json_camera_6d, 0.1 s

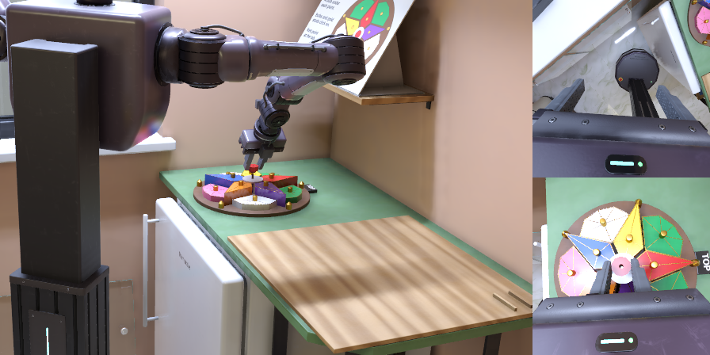R -33 -34 2184, -25 62 74, 92 -8 38, 28. L -475 -336 1998, -5 95 32, 96 13 -24, 110. Base. Camera 755, 5 -95 -32
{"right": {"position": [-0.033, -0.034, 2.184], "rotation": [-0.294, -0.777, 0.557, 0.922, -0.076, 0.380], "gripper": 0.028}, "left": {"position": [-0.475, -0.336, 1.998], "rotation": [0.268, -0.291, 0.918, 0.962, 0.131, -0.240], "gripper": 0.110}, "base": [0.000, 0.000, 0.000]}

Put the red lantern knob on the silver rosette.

{"right": {"position": [-0.033, -0.031, 2.186], "rotation": [-0.293, -0.777, 0.557, 0.922, -0.075, 0.380], "gripper": 0.000}, "left": {"position": [-0.475, -0.336, 1.998], "rotation": [0.268, -0.292, 0.918, 0.962, 0.130, -0.240], "gripper": 0.110}, "base": [0.000, 0.000, 0.000]}
